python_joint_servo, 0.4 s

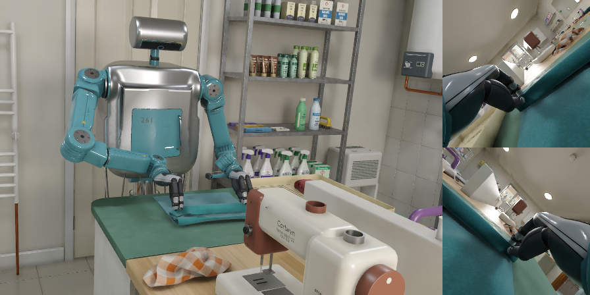R joints 60 21 -104 106 -27 -91 104, 494 -37 900, 65 1 -76, 76 1 65, 1, tips 13 33 124, 22 49 125, 3 49 126. L joints -2 22 -19 116 -28 -34 47, 503 205 900, 64 -2 -77, -77 2 -64, 0, tips 16 -38 123, 21 -54 125, 5 -52 126. Torso joints 341. Base. Camera 1829 -559 1417, -88 43 -21, 43 90 7
right.servo_j([1.051, 0.359, -1.822, 1.849, -0.475, -1.591, 1.820])
right.gripper.move(0.001)
right.move_thumb(0.013, 0.033, 0.124)
right.move_index(0.022, 0.049, 0.125)
right.move_middle(0.003, 0.049, 0.126)
left.servo_j([-0.032, 0.381, -0.338, 2.033, -0.497, -0.601, 0.822])
left.gripper.move(0.000)
left.move_thumb(0.016, -0.038, 0.123)
left.move_index(0.021, -0.054, 0.125)
left.move_middle(0.005, -0.052, 0.126)
torso.move(0.341)
base.move(0.000, 0.000, 0.000)

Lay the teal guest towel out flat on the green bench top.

right.servo_j([1.046, 0.356, -1.820, 1.812, -0.478, -1.562, 1.832])
right.gripper.move(0.000)
right.move_thumb(0.016, 0.050, 0.119)
right.move_index(0.020, 0.037, 0.120)
right.move_middle(0.005, 0.043, 0.123)
left.servo_j([-0.015, 0.363, -0.337, 1.990, -0.509, -0.576, 0.826])
left.move_thumb(0.017, -0.051, 0.119)
left.move_index(0.020, -0.046, 0.121)
left.move_middle(0.004, -0.046, 0.123)
